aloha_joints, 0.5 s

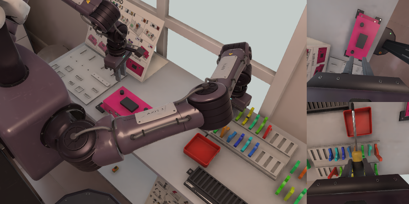R joints 106 35 -123 64 -73 22 118, 602 -318 150, 0 -1 -100, -1 100 -1, 30. L joints 122 22 -113 112 -69 23 -76, 419 58 221, 1 -1 -100, -96 -26 -1, 24. Torso joints 820. Base. Camera -76 -581 1038, 46 44 -77, 69 -73 0
[2.130, 0.379, -1.973, 1.956, -1.205, 0.399, -1.328, 0.22, 1.844, 0.614, -2.155, 1.120, -1.273, 0.376, 2.064, 0.27, 0.820, 0.000, 0.000, 0.000]

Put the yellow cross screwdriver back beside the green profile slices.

[2.130, 0.377, -1.973, 1.954, -1.206, 0.400, -1.328, 0.22, 1.844, 0.615, -2.155, 1.119, -1.273, 0.378, 2.062, 0.00, 0.820, 0.000, -0.091, -0.002]
